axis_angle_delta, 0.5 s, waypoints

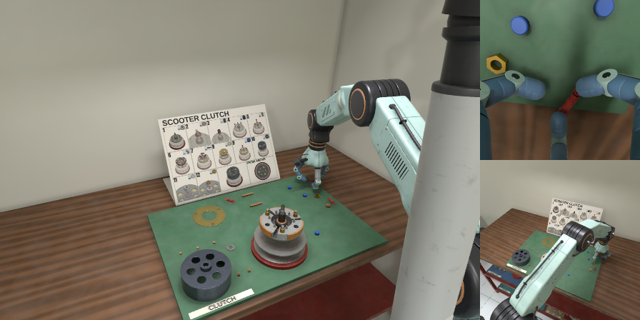R 599 -194 26, 0 0 -100, 93 -37 0, 36, tips 0 -24 132, 24 12 132, -24 12 132. Base. Camera -172 471 654, 79 -38 -48, -42 -91 1

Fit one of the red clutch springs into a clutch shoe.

position: 0.1 0.1 1.2; rotation: 0.20 0.90 0.39 0.3; gripper: 3.5; thumb: 0.0 -0.1 0.1; index: -0.3 0.2 0.0; middle: 0.3 0.2 0.1
base: 0.0 0.0 0.0
